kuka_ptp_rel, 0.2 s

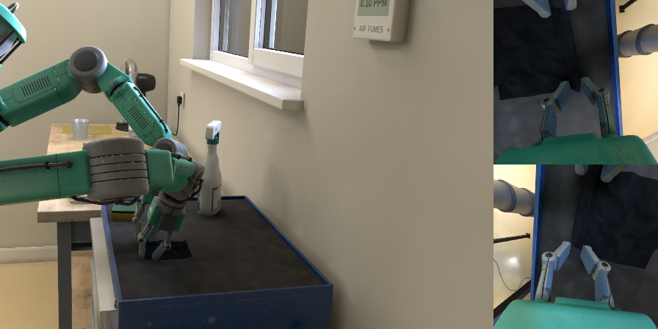R joints 104 22 69 91 -55 -73 -29, 467 -77 979, -30 19 -93, 95 0 -31, 20. L joints 122 4 40 87 -21 -57 -50, 467 36 978, -30 -19 -93, -95 1 31, 20. Torso joints 341. Base. Camera 300 -1352 1506, 28 93 -23, 96 -28 6

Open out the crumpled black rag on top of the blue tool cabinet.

R: PTP_REL {A1 0.02, A2 0.03, A3 0.00, A4 0.07, A5 -0.01, A6 0.02, A7 0.03}
L: PTP_REL {A1 0.12, A2 0.04, A3 0.04, A4 0.19, A5 -0.02, A6 0.07, A7 0.09}
L: GRIP(19.9)
